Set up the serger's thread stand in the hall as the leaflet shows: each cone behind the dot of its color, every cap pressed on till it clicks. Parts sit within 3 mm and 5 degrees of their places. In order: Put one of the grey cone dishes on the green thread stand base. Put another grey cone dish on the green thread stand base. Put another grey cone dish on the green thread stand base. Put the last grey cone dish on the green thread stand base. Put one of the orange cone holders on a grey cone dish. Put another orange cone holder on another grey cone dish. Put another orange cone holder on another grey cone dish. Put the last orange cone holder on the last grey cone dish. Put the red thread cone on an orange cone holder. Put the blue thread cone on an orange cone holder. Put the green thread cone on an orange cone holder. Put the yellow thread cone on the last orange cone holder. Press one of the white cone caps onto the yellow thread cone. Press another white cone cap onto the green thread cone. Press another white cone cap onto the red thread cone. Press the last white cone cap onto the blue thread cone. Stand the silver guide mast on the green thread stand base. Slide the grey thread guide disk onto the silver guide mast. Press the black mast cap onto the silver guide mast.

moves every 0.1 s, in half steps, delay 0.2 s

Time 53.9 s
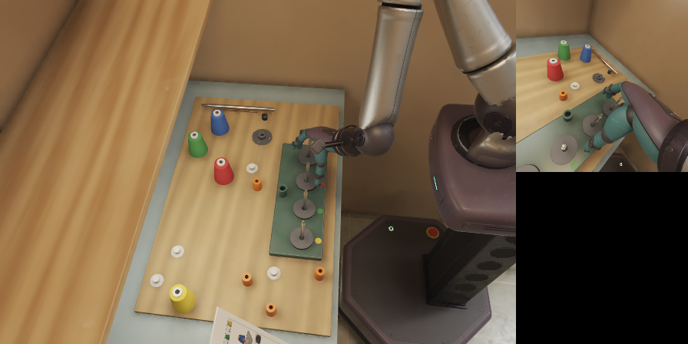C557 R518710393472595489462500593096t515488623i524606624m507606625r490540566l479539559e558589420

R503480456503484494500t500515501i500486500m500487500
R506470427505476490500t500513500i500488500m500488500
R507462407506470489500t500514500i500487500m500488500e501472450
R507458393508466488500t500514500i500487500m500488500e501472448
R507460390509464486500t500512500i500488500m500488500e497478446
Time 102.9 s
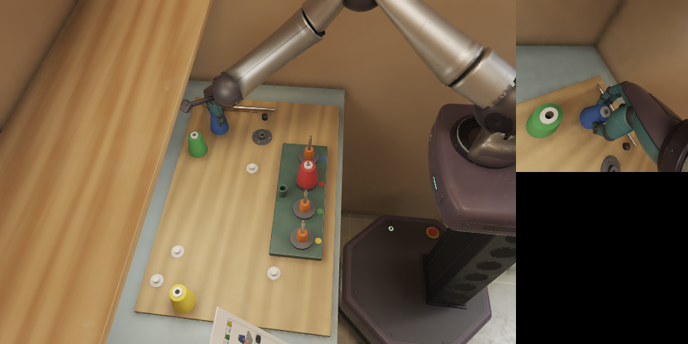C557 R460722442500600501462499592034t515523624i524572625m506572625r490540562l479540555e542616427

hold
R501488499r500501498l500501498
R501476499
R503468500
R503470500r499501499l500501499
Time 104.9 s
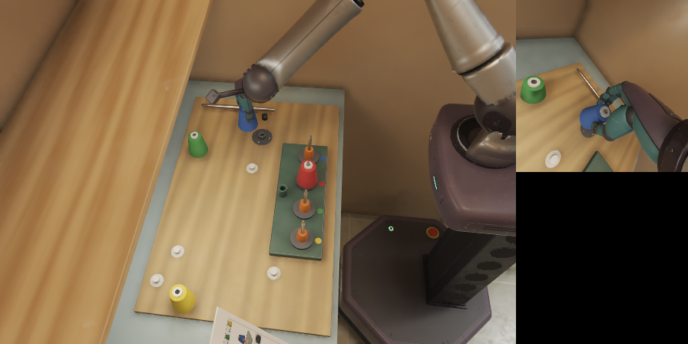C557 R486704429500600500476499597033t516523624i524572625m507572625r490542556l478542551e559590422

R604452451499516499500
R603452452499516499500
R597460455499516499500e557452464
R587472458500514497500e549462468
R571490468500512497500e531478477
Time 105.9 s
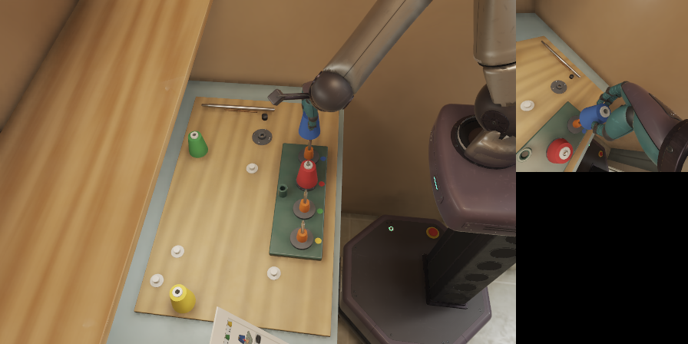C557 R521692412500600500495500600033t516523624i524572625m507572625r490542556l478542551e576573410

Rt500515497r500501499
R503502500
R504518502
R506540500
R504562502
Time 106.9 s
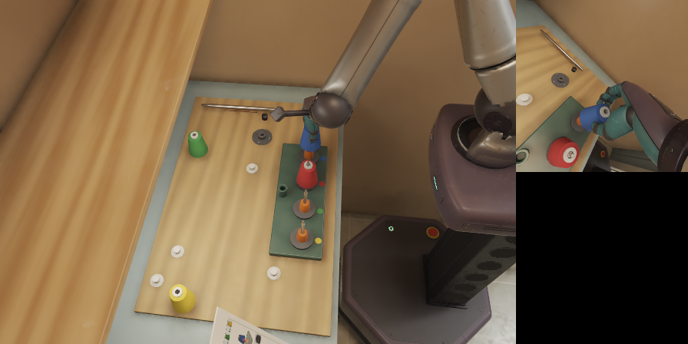C557 R522708412500600500496500600033t515523624i524572625m507572625r490543556l478542551e563583415

R501534499
R501530499
R503520500
hold
hold
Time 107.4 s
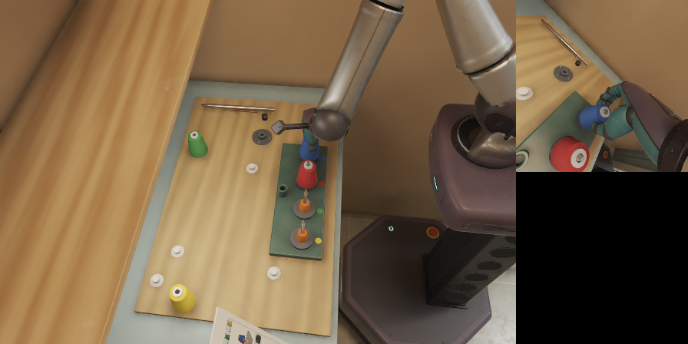C557 R522715412500600500496500600033t515523624i524572625m507572625r490543556l478542551e556589417

hold
hold
hold
hold
hold
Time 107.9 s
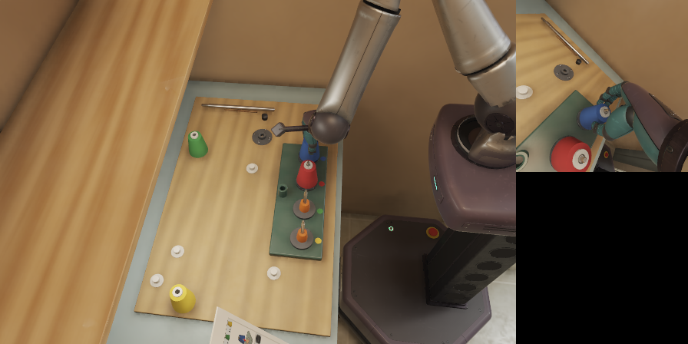C557 R522716412500600500496500600033t516523624i524572625m507572625r490543556l478542551e556589417

hold
hold
hold
R501496501t501514497m500493498
R501492501t500506499i499497499m500497499
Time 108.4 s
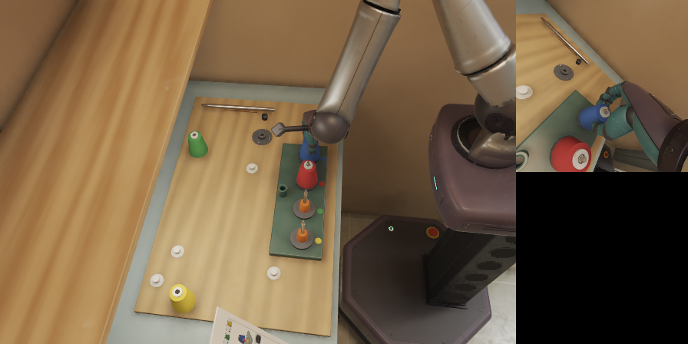C557 R522716412500600500496500600033t516523624i524572625m507572625r490543556l478542551e556589417

R501474501t500499500i500501500m500501500e523484501
R500454500t500498500i500503500m500503500e537470496
R497446500500498500500t500496500i500505500m500504500
R487450501500496500500t500496500m500504500
R462470505500488500500t500496500m500502500r500499502l500499501
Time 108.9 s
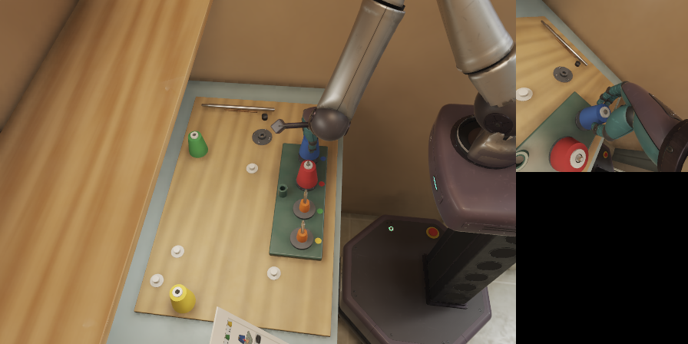C557 R522709412500600501495499600039t515521624i524575625m507575625r490543556l478542551e562584416

R435484509500478500500r500498506l500498505
R409496513500470500500r500499505l500499504
R395498515500464500500r500499503l500499503
R386500518499462501500r500498504l501498503
R383502518499460501500l501499503
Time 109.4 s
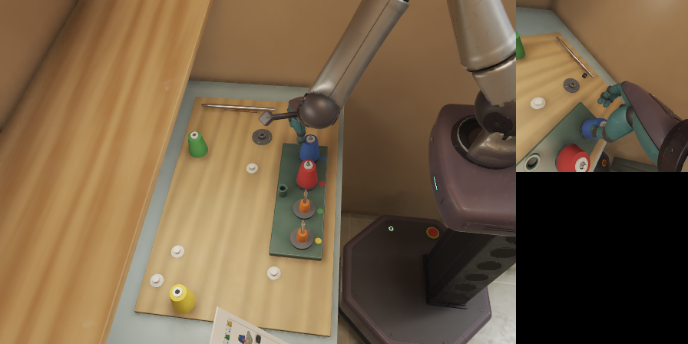C557 R509705413500600501481499598045t515517624i524577625m507577625r490541561l478540555e561585417

R383504518499460501500e469542526
R383506518501460501500r500500502l500500502
R385510519501462501500r500501501
R383514518500462503500r500501501l500500501
R385518516499460501500
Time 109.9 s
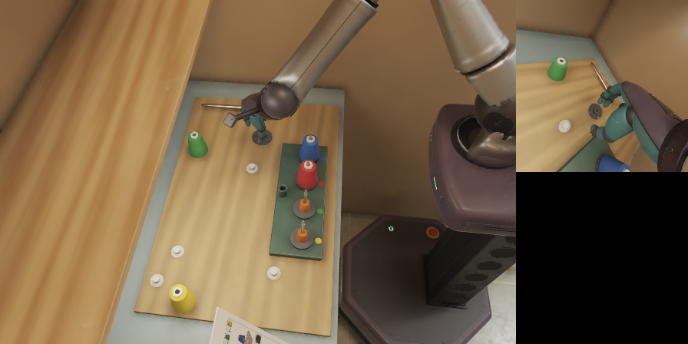C557 R482706417501600500452500588045t515517624i524577625m507577625r490539565l479538559e554594421

R385520516499460501500
R390520517500462503500
R397520516500466503500
R417516511500472503500
R440510509500480503500
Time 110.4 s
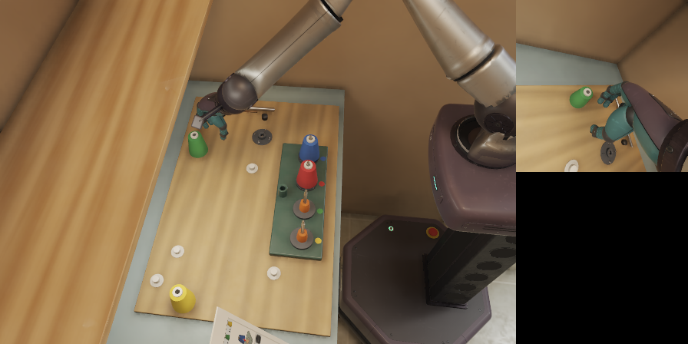C557 R456711421501600500428501570045t515517624i524577625m507577625r490540566l478539559e545608425

R467504503
hold
R499500499
hold
hold
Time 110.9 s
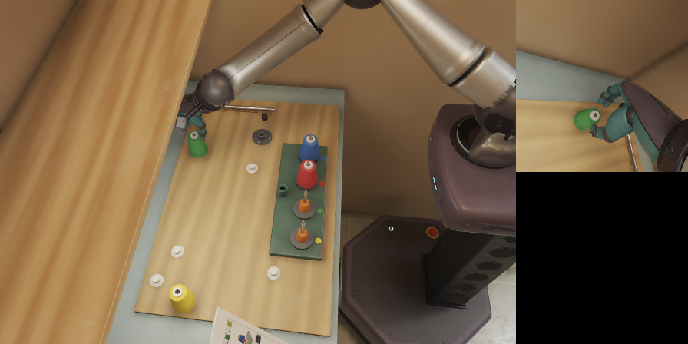C557 R446713423500600500421500561045t515517624i524577625m507577625r490540566l478539559e542614426

R501512499500498500500
R501524499
R503534500
R501534501
R503534500
R501528499
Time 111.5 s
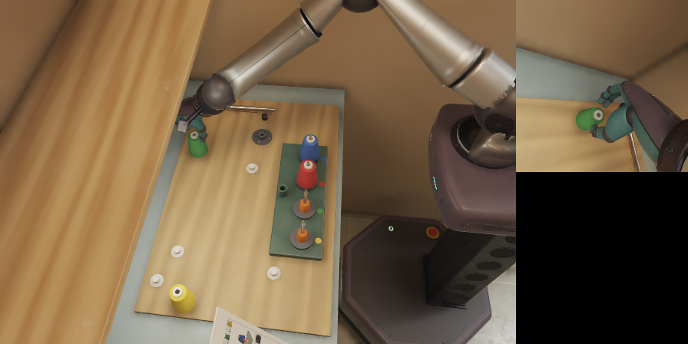C557 R446718423500600500420500561045t515517624i524577625m507577625r490540566l478539559e541617426

R501518499
hold
R503500500
Rt500506500i500494500m500494500
Rt500502500i500499500m500499500
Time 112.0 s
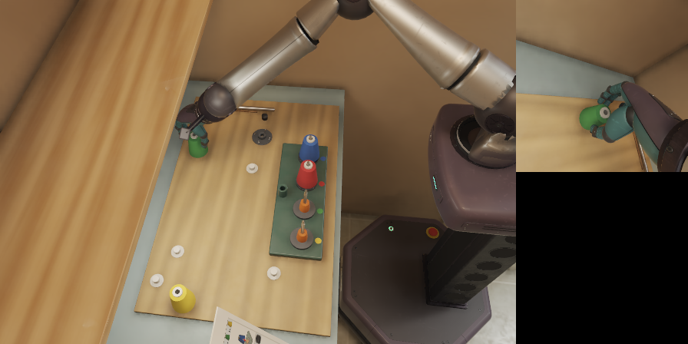C557 R445722423500600500420500561045t515517624i524577625m507577625r490540566l478539559e540619425

Rt500507499i500497499m499497499r500500499l500501499
Rt500504500i500495500m500495500r500500501l500501500
Ri500496500m500496500r500500501
Rt500499500i500501500m500501500
Rt500508498i500499499m500499499r500500499l501500499
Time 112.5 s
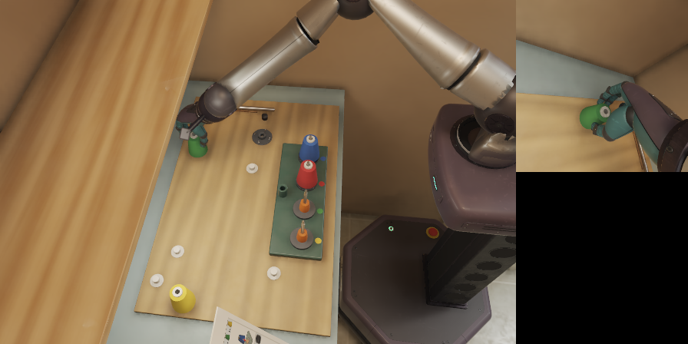C557 R446722423500600500420500561036t515521625i524572625m506572625r490540566l478539559e540619425

Rt501515497i499495499m500496499r500500497l501500497
Rt501517496i499492499m500493498
Rt501515497m500492498r500500497l501500497
Ri499491499m499491498r500500497
Rr500500497l500500498
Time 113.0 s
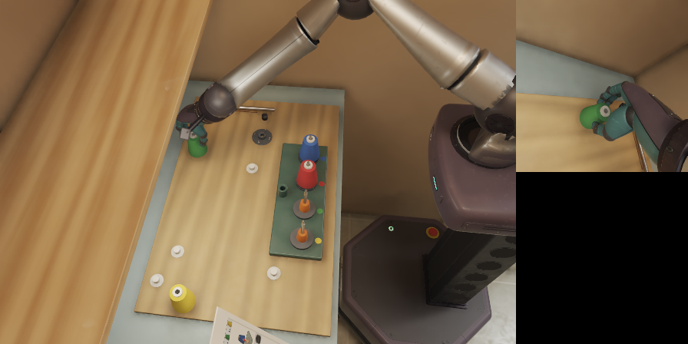C557 R446722423500600500420500561034t515524624i524573625m507572625r490540563l479540556e540619425

Rt502516497r500500497l500500498
R503488500t502516496i499492498m500493498r500500497l500500498
R503476500
R501468499r500501498l500501498
R501470499
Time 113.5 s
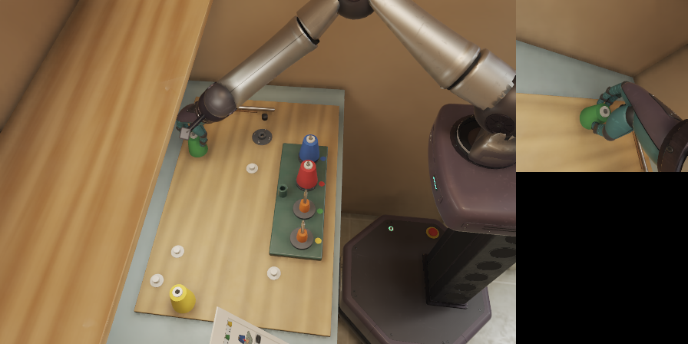C557 R446720423500600500420500561033t516523624i524573625m506571625r490540559l479540553e540618426

R500478500
R501488501r499501499l500501499
hold
hold
Rr500501499
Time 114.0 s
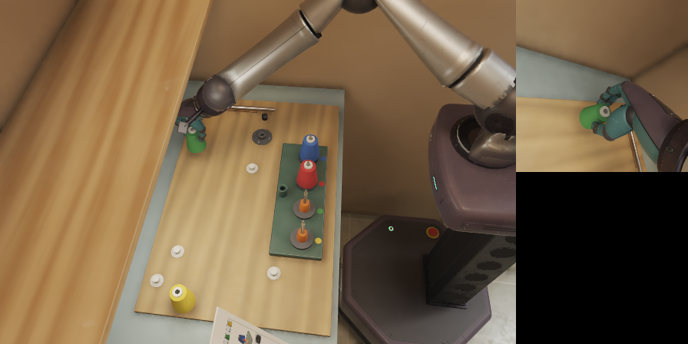C557 R446717423500600500420500561033t516523624i524573625m506571625r490541557l478541551e541616426

R506496497
R523490484501502501500
R545480469501506501500e514466495
R571468451500510500500
R588460439500512500500
R598458432500514500500
R602458428500514500500t500516497r500501499
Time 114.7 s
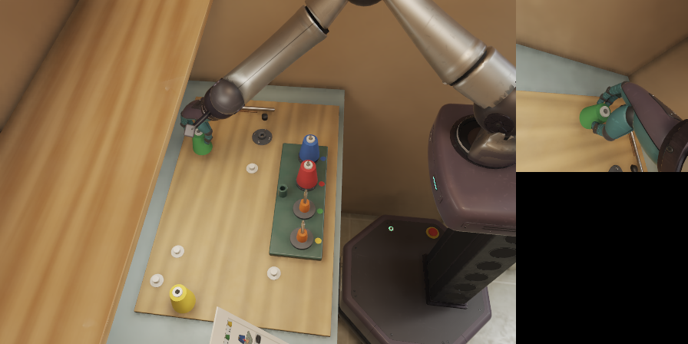C557 R454713417500600500423500564033t516523624i524573625m506571625r490542556l478541551e546606424

R603458429500514497500
R603456429500514497500
R601458429500514497500
R602458428499514499500e537446466
R602458428499514499500e538450465
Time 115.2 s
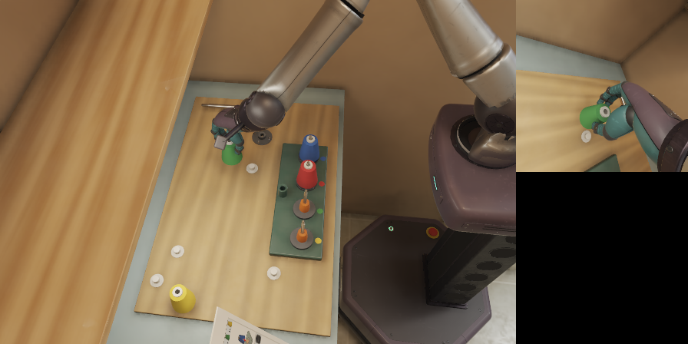C557 R479703399499600501431499573033t515523625i523572625m506571625r490543556l478541551e554590416

R603458429499514499500
R602460428499514499500
R601460429500514497500
R599468431500514497500
R593476436501514499500
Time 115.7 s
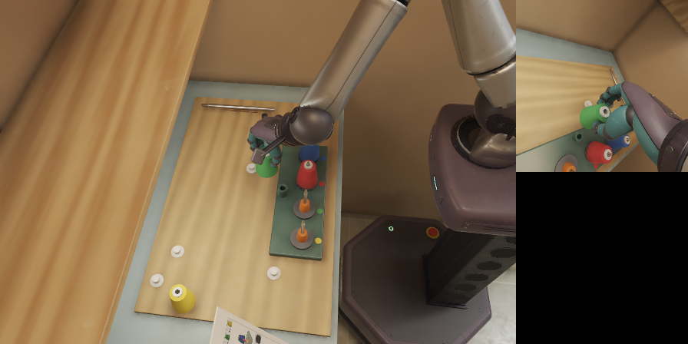C557 R501694383499600500440500580033t514523625i523572625m506571625r490543556l478541551e563579407

R577492448499510499500
R555504463499508499500
R532508479
hold
Rt502516496
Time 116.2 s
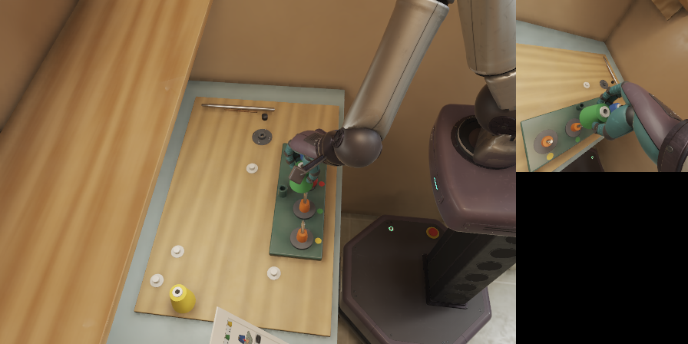C557 R516692372500600500446500584033t514523625i523572625m506571625r490543556l478541551e566575400

hold
hold
R503520500
R503542500
R503566500e432546506
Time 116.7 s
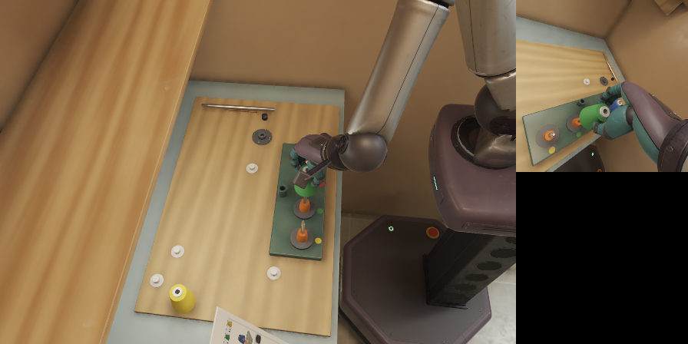C557 R517692372500600500446500584033t515523624i524573625m506571625r490543556l478541551e565575400

R501574501
R503570500
R504558502
R503544500
R503538503
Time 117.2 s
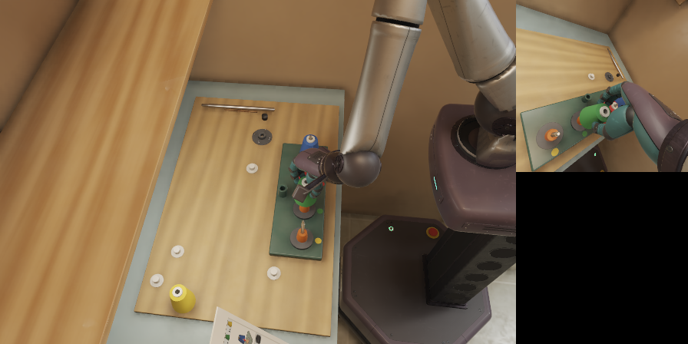C557 R517707372501600500446500584033t515523624i524573625m506571625r490543556l478541551e550586400

R501532501
R501530501
R503518500
hold
hold
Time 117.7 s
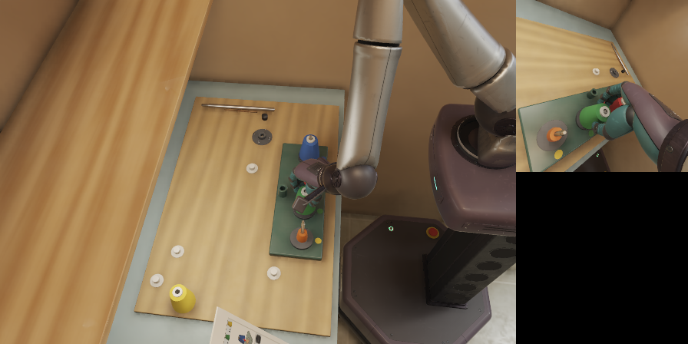C557 R517715372500600500446500584033t515523624i524573625m506571625r490543556l478541551e544592399

hold
hold
Rt502512497i499494499m500495499
R501492501t500504500i500498500m500498500
R501472501t500499500i500501500m500501500
R501450501t500497500i500503500m500503500
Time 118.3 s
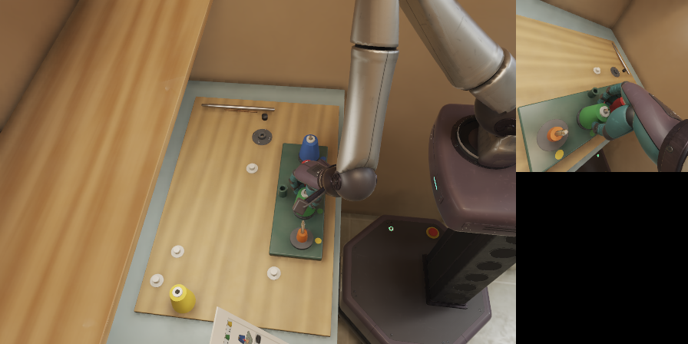C557 R517715372500600500446500584035t515522625i524573625m506572625r490543556l478541551e544592399

R497444497500498500500t500496500i500505500m500505500
R491452490500492500500t500494500i500505500r500498504l500500503
R473470479500482500500t500496500i500501500r500499503l500499503
R456482467500472500500r500498506l501498506e499502501
R444492457500464500500r500499504l500499503e487512501
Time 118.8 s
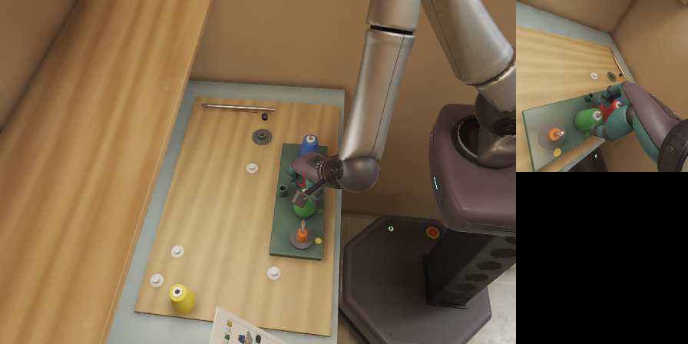C557 R515706370500600500442500582046t515517625i524578625m506577626r490541558l478541553e552584399

R437494449500458500500e483516499
R434494446499456501500r500500502l500500502e485516498
R434492446499456501500r500500502e483516499
R436492448499456501500r500500502
R433494448500456503500r500500502l500500501
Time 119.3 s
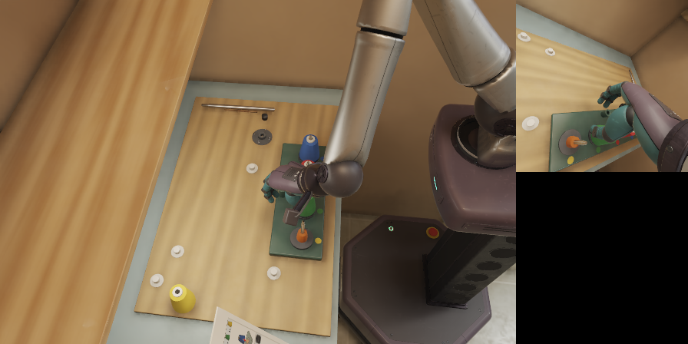C557 R500705359501600500420500560046t515516625i524577625m506577626r490540564l478540558e548587399

R433496448500456503500r500500502
R433496448499456501500l501500501
R434498449499456501500
R434502449499456501500
R434506449499456501500l500499501
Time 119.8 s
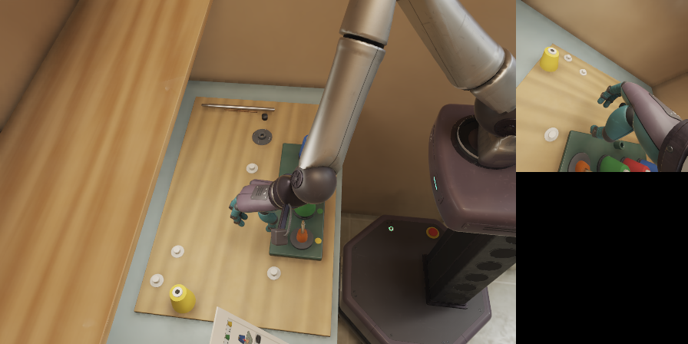C557 R485704347500600500404500529046t515516625i524577625m506577626r490540566l479540559e544592399

R434510446499456501500
R433512448499456501500
R433516448499456501500e463554498
R434516449499458501500e462558497
R436518448499458501500
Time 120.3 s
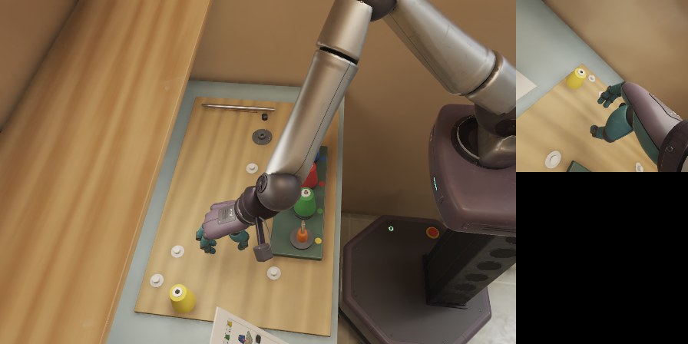C557 R467707334500600500400500491046t515516625i524577625m506577626r490540566l479539560e536601398

R434516446499456501500
R433518448499456501500
R434516449499458501500
R440516452499460501500
R452512463499468501500
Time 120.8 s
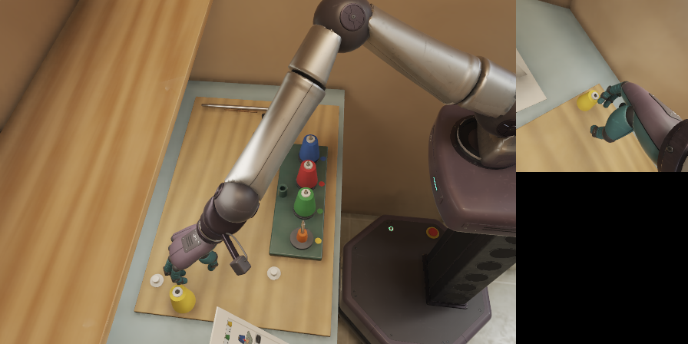C557 R453711323500600500408500461046t515516625i524577625m506577626r490540566l479539560e528617396

R466510474499476501500
R482504487
hold
hold
hold
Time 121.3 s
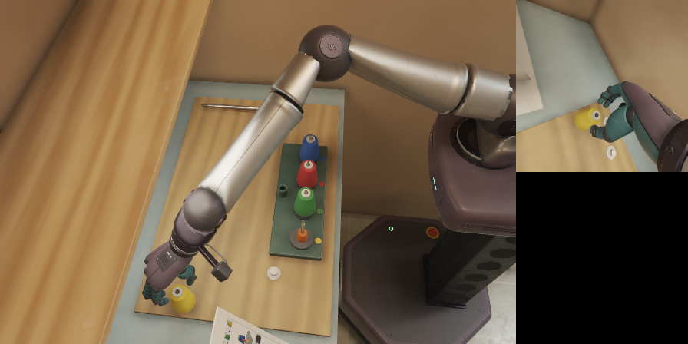C557 R446713317500600500416500447046t515516625i524577625m506577626r490540566l479539560e524628395

hold
R501510501
R503524503499498499500
R503534503
R503534503500500500500
R501530501
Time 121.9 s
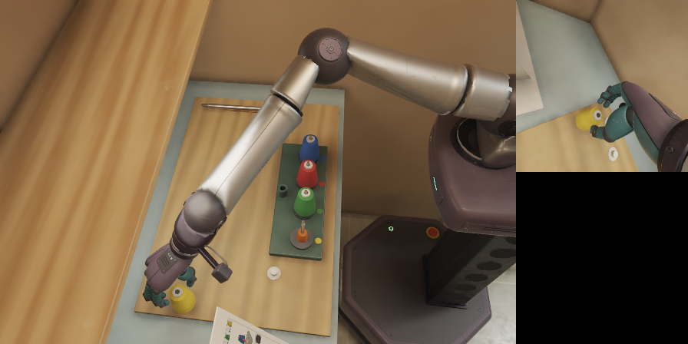C557 R446718317500600499416500446046t515516625i524577625m506577626r490540566l479539560e523631395

R503526500
R501516501
hold
hold
Rt500506500i500494500m500494500
